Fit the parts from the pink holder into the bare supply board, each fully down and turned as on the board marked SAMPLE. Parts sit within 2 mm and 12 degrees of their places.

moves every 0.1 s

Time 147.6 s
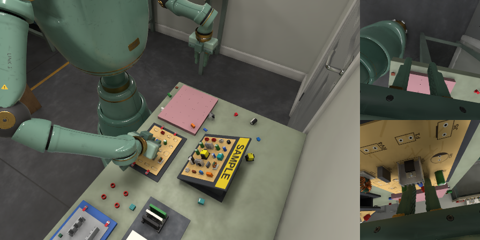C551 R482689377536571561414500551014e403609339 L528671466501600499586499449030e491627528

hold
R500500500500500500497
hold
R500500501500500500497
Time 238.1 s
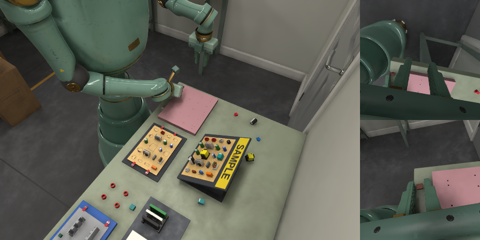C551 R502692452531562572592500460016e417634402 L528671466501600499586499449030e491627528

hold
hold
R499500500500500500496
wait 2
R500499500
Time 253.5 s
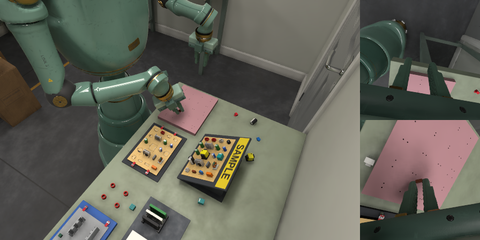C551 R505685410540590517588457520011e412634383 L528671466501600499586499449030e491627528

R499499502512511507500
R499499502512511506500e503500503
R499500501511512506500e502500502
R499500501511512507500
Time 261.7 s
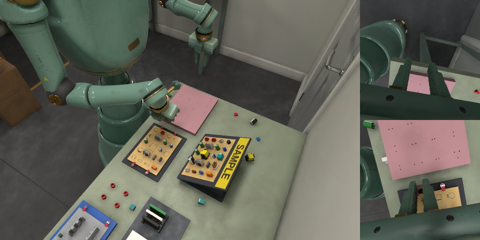C551 R493680393518594529586500448011e410634385 L528671466501600499586499449030e491627528

R480499467
R480499467
R481500468
R481500468
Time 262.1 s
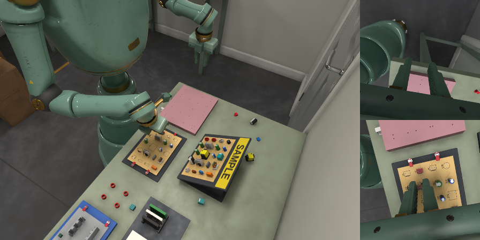C551 R484680379518594529586500448011e403632377 L528671466501600499586499449030e491627528

R480500468
R480499468
R481499469
R484500474
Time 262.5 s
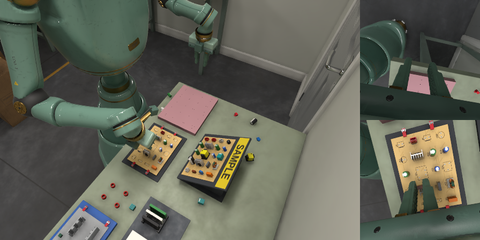C551 R475680365518594529586500448011e395629370 L528671466501600499586499449030e491627528

R488501480
R490502483e495497496
R490504484e496498498
R494515490e500501503
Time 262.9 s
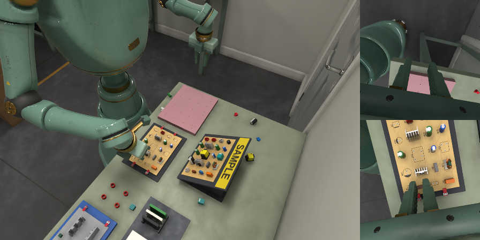C551 R470681357518594529586500448011e392627368 L528671466501600499586499449030e491627528

R498525497
R500518500
hold
R499500500
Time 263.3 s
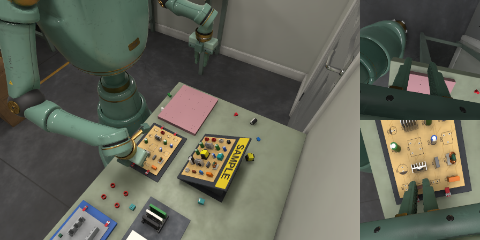C551 R470688356518594529586500448011e394628370 L528671466501600499586499449030e491627528

hold
hold
hold
R500500501
R500501501
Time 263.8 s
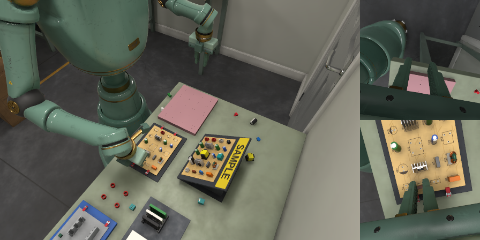C551 R470688356518594529586500448011e393628370 L528671466501600499586499449030e491627528

hold
R500501500
R500502500
hold
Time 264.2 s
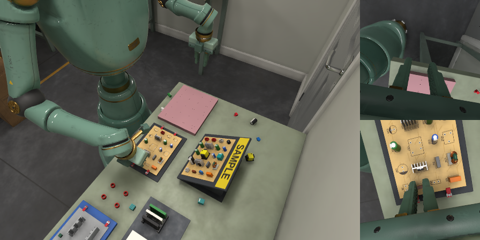C551 R470689356518594529586500448011e394628370 L528671466501600499586499449030e491627528

R500501501
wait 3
R500500500
R500500499
R500501499
hold
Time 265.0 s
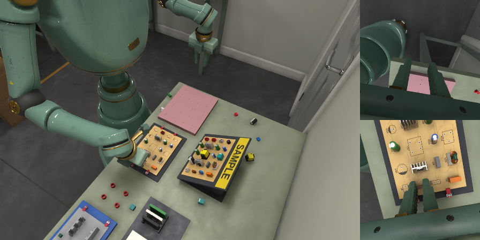C551 R470689356518594529586500448011e394628370 L528671466501600499586499449030e491627528

R500501500
R500501500
hold
hold
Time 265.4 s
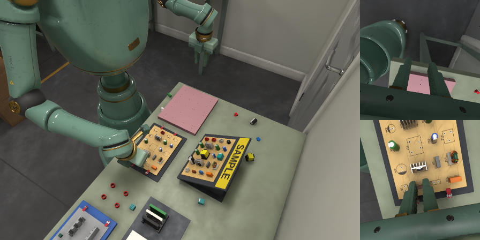C551 R470690356518594529586500448011e394628370 L528671466501600499586499449030e491627528

R500500500500500500504
hold
R499499500
hold
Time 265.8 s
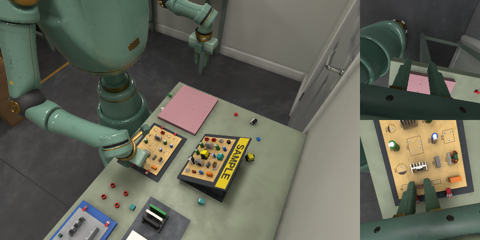C551 R470690356518594529586500448015e394628370 L528671466501600499586499449030e491627528

hold
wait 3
R499489499
R498480498500499500504
R499482503499494501500
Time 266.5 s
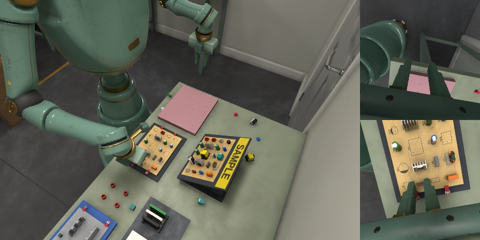C551 R469685356517594529586500449019e393627368 L528671466501600499586499449030e491627528

R500489510498488501500
R500492513497485501500
R501491514496485501500
R501490514496485502500e506501498
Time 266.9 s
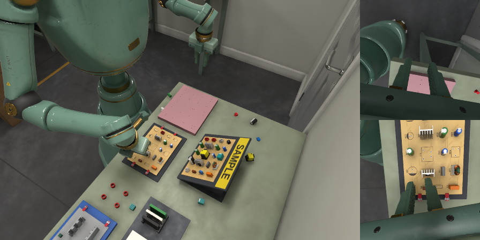C551 R470681361510596527594499467019e394627366 L528671466501600499586499449030e491627528

R501492514497484502503
R503496517497484500500
R504500521497484499497
R505502523497484499500
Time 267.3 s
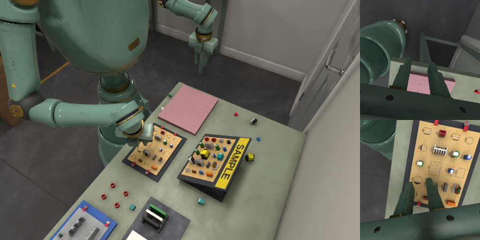C551 R471679369503597524600499491019e397628366 L528671466501600500586499449030e491627528

R505502523497484498500
R505502522497484498500
R506502522497484499500
R507502522497484499500
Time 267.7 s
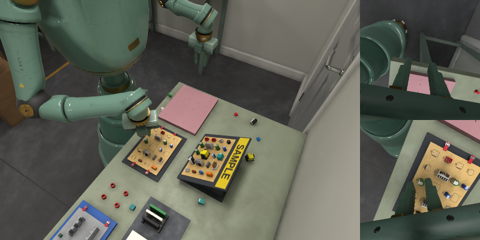C551 R473680379500598519599497516019e400629369 L528671466501600500586499449030e491627528

R507502522497484498500
R506501523497484498500
R505501523497484498500
R506502523497484499500
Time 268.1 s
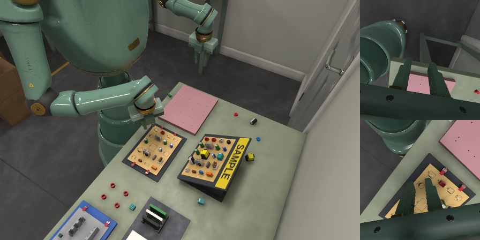C551 R476681389499599514592496540019e404631372 L528671466501600499586499449030e491627528

R506502522497484499500
R505502522497484498500
R504502523497484498504
R505502523497484498500
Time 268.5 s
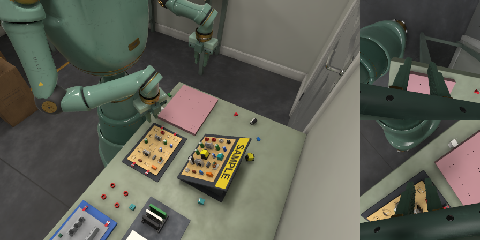C551 R479682399498600509579496561023e409632376 L528671466501600500586499449030e491627528

R506502522497484498500
R506502522497484498497
R505501522497485499500
R505501522497485499500
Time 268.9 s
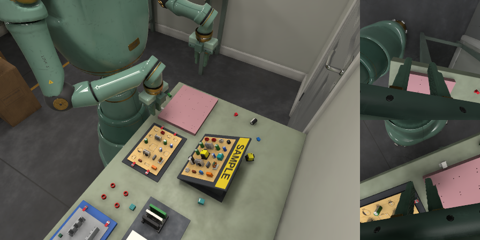C551 R481683409499600503562498579020e414633380 L528671466501600500586499449030e491627528

R506503523497485498500
R510512527498490499500
R513519527
R509514518500500500504
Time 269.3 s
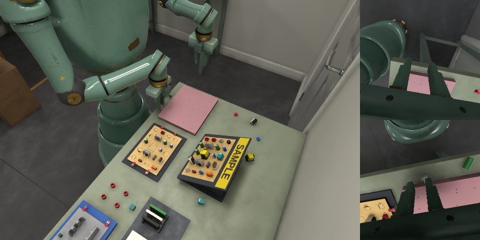C551 R485688420499600500549501587020e421633386 L528671466501600500586499449030e491627528

hold
R500500500501500499497
hold
hold
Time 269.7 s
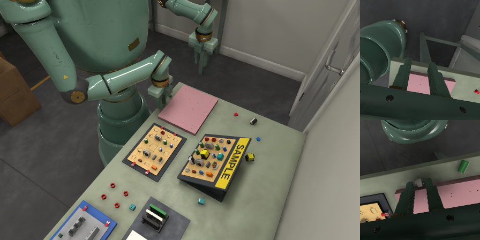C551 R486689421500600500549500587021e422633386 L528671466501600499586499449030e491627528

hold
hold
hold
R500503500500501500504
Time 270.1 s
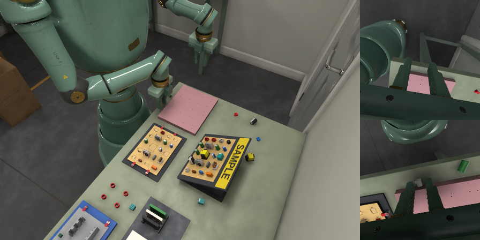C551 R486689421500600500550500587021e422633386 L528671466501600499586499449030e491627528

R500506500500501500503
R501507500
R501507499
R500506499
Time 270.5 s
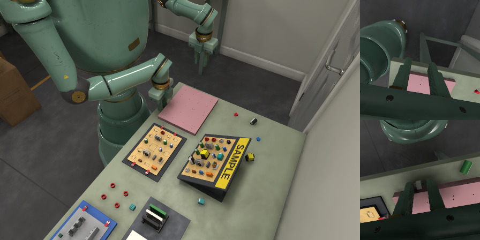C551 R487693421500600500550500586024e423633386 L528671466501600499586499449030e491627528

R499505499
R500503500
R500501500
hold
hold
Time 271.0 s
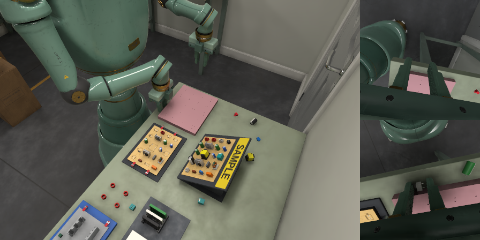C551 R487694421500600500550500586024e423633386 L528671466501600499586499449030e491627528

R499500500500500500497
hold
R500499500500500500497
hold
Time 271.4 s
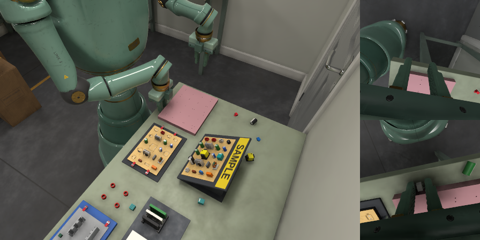C551 R486694421500600500550500586019e422633386 L528671466501600499586499449030e491627528

R500500500500500500497
R500500500
R500500500500500500497
hold
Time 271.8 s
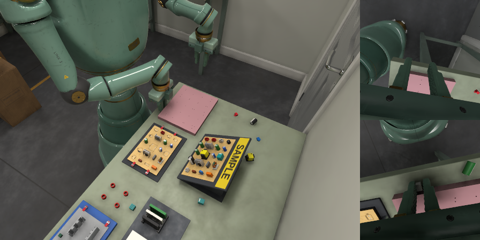C551 R487694421500600500550500586013e423633386 L528671466501600499586499449030e491627528

R500499500500500500497
hold
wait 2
R499489500
R500479499
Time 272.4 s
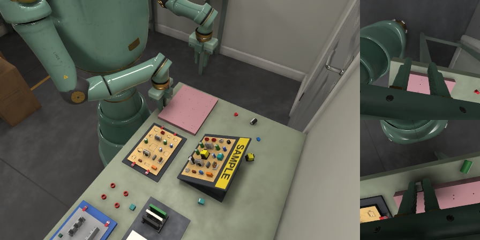C551 R486690421500600500550500586013e422633386 L528671466501600499586499449030e491627528

R509484492500501500500
R519493484
R524497479500501500500
R523498480501501499500
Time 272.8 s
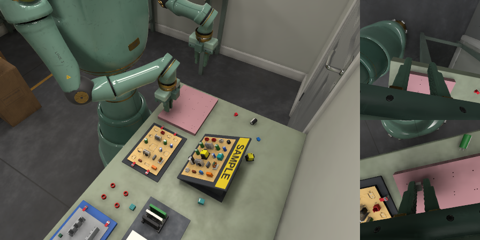C551 R494687414500600501551499586013e426632385 L528671466501600499586499449030e491627528

R514501487500501499500
R504504495
R500503500
R500501500
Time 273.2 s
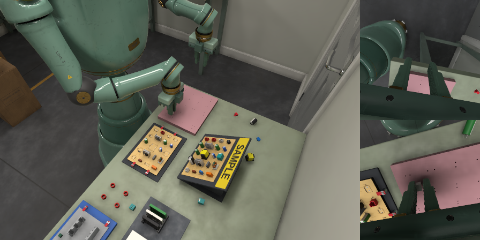C551 R497688412501600501552499585013e429631383 L528671466501600499586499449030e491627528

hold
hold
R500502500
R500503500501500500500
R500503500
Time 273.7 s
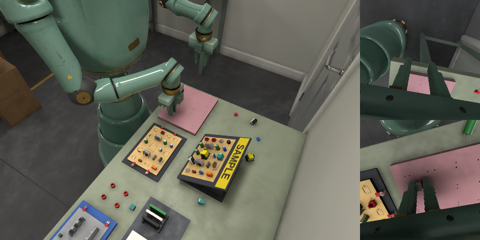C551 R497689412501600501552499585013e429631383 L528671466501600499586499449030e491627528

R499502500
R499501500
hold
R500501500
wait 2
R500501500500500500508
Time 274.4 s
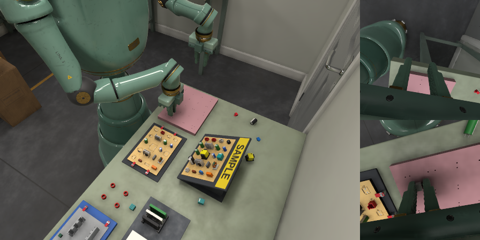C551 R497690412501600501552498585013e429631383 L528671466501600499586499449030e491627528

hold
hold
hold
hold
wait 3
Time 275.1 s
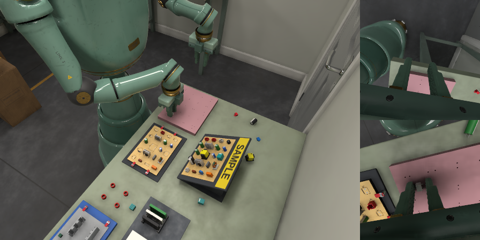C551 R497690412501600501552499585021e429631383 L528671466501600499586499449030e491627528

R500494500e501499497
R500489500501501500500
R500492500504506501500
R499497500507512502500
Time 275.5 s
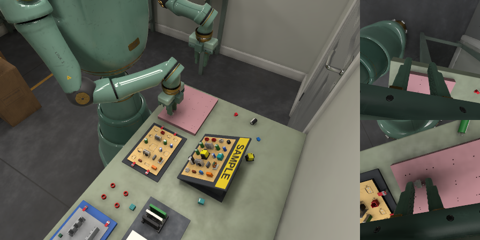C551 R497687412500600505557496582021e429631382 L528671466501600499586499449030e491627528

R499499499508514503500
R500499499509514503500
R500499500509515502500
R499499500509515502500
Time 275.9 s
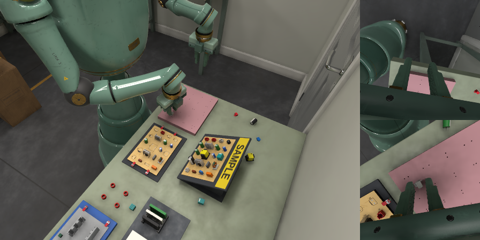C551 R497687411499598519575488566021e427631383 L528671466501600499586499449030e491627528

R499499499509515503500
R500499499509514503500
R500499499509514502500
R499499499509515502503
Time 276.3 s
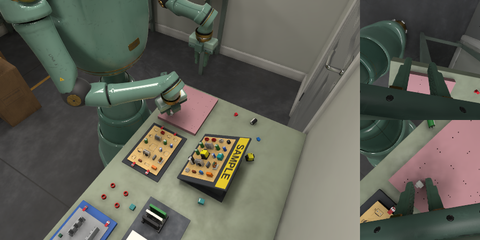C551 R497686410501595532587483546021e424632383 L528671466501600499586499449030e491627528

R499499500509515502500
R500500500509514502500
R500500500509514502497
R500499499509515503500
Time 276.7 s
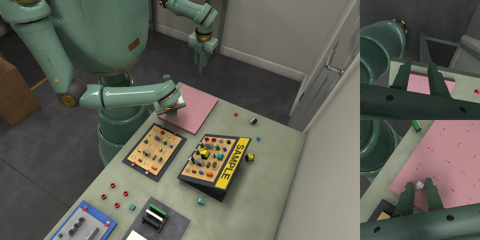C551 R497686410507589544596482522021e421633383 L528671466501600499586499449030e491627528

R500499499509515503500
R500499500509515502500
R499500500509514502500
R499499499509514502500
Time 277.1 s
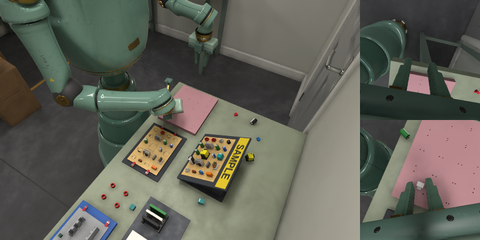C551 R497686410514583554599484498021e417633384 L528671466501600499586499449030e491627528

R499499499509515503503
R500499499509515503500
R499499500508514502497
R499499500508514502500
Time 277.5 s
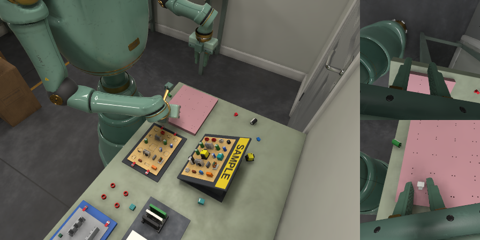C551 R496686409524576560596490474021e412634386 L528671466501600499586499449030e491627528

R500499499509515502500
R500499499509515502497
R500499500509515502500
R500500500508514502500
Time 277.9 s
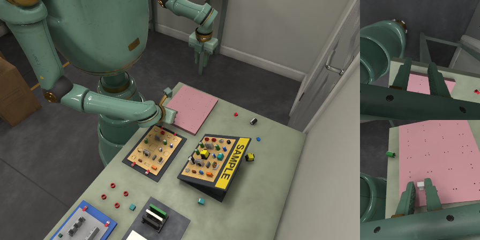C551 R496686409536568563588498452018e407634389 L528671466501600499586499449030e491627528

R500502500505508502500
R500503500
hold
R500501500500500499500
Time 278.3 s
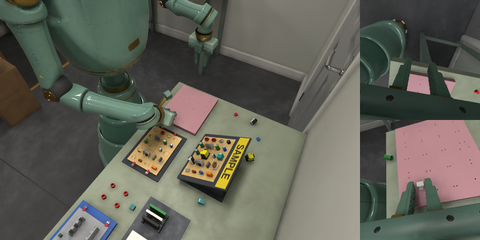C551 R497687408538567564586501449018e406634391 L528671466501600499586499449030e491627528

hold
hold
R500501500503499499500
R500503501506497497500
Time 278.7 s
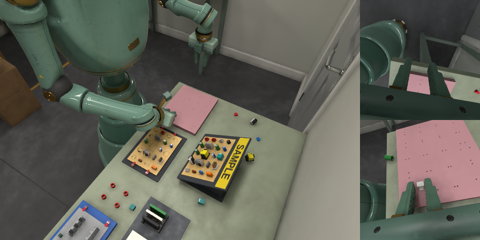C551 R497687409538564566586501450018e406634390 L528671466501600499586499449030e491627528

R500504502
R500504503
hold
hold
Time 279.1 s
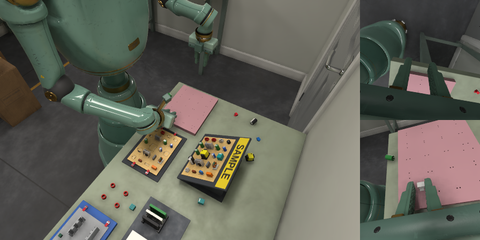C551 R497688410538562568587500451018e408634390 L528671466501600499586499449030e491627528

hold
R500500500500500500495
hold
R500499500500500500495
R500499500500500500496
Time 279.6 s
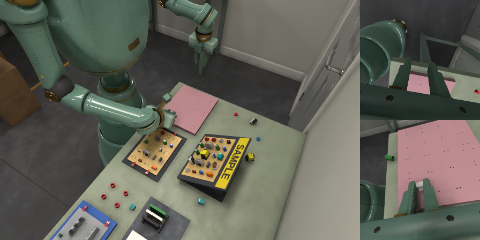C551 R497688410538562568587500451013e408634390 L528671466501600499586499449030e491627528

hold
R500500500500500500497
R500500500500500500497
R499500500500500500497
R499500500500500500505
hold
R500499500
hold
hold
R500500500
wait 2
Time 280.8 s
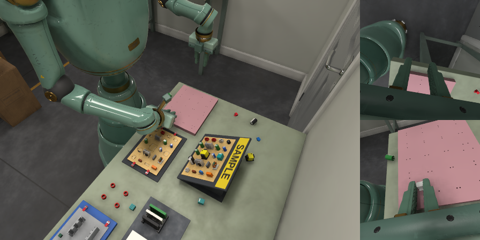C551 R497689410538562568587500451013e408634390 L528671466501600499586499449030e491627528

R499484500
R498472500499499499500
R496479496495496498500e493499496
R493492492490492497500
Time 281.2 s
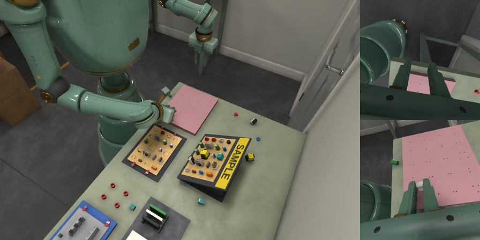C551 R496681409538564567588497453013e405634389 L528671466501600499586499449030e491627528

R492498489487490497500
R492499489487490497500
R492500488487490496500
R491499489487490496500
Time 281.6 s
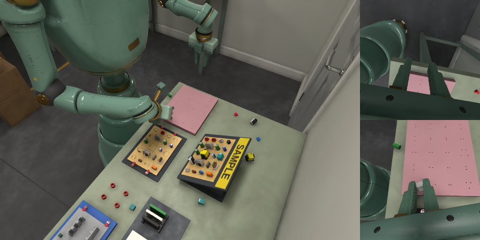C551 R492680404532575558594485468013e403634385 L528671466501600499586499449030e491627528

R491499489487490497500
R492499489486491497500
R492499489486490496500
R492499490487490496500
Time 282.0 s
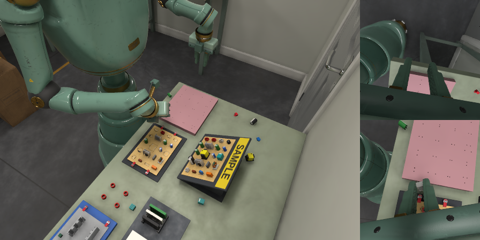C551 R489679399529584546596475487013e400633381 L528671466501600499586499449030e491627528

R492499490487490497500
R493499489487491497500
R492500489486491496500
R491500490486490496500
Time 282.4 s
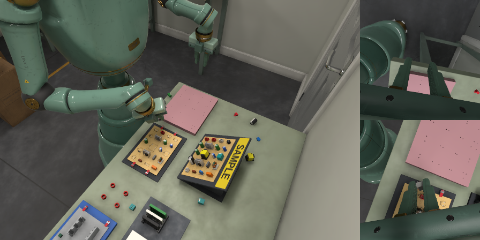C551 R485679395528591532595469507013e397632379 L528671466501600499586499449030e491627528

R491500490487490497500
R491500490487490497500
R492500489487491496500e489498499
R492500490487491496500
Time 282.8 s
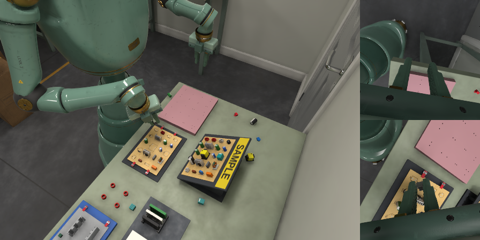C551 R482679390529594518590467527013e393630377 L528671466501600499586499449030e491627528

R492499490486490496500
R492499489486490496500
R492500490487491497500
R492500490487491497500
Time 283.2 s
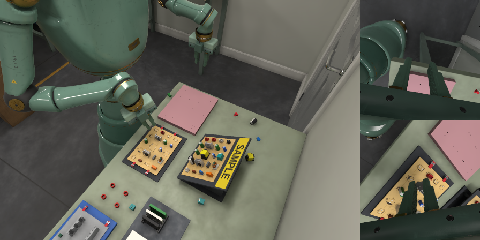C551 R478679386532595503583470547013e388629375 L528671466501600499586499449030e491627528

R492499490486490496500
R492499489486490496500
R491499489487491496500
R491500489487491496500
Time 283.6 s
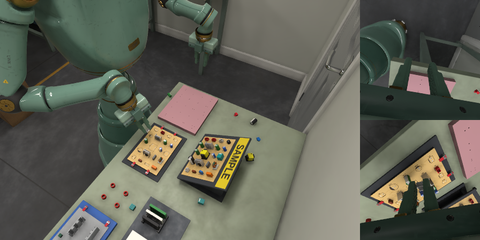C551 R474679381538592488574477564013e382625371 L528671466501600499586499449030e491627528

R491500489487490496500
R492500490487490496500
R491500489486491496500
R490500489486491496500
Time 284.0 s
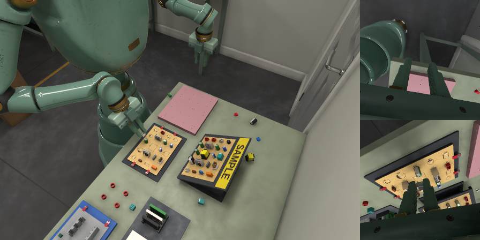C551 R470679377546586476562488578013e376621367 L528671466501600499586499449030e491627528

R491499490487490496500
R491500489488491497500
R491503482492495498500e494487484
R490505476
